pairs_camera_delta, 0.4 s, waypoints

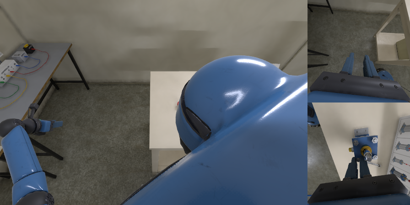R 561 43 867, -1 62 78, -6 -78 62, 12. L -521 112 762, 9 6 99, 99 12 -10, 30. Base. Head -48 52. Camera 876, 0 -62 -79

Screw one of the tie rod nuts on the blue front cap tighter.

R: position x=-1 y=+3 z=-3 rotation rx=+0.1 ry=+31.8 rz=+39.6 grip=-12 | L: position x=+1 y=+0 z=+0 | base forward=+0 left=+0 turn_left=+0.0 | head pan=+0.1 tilt=+0.0
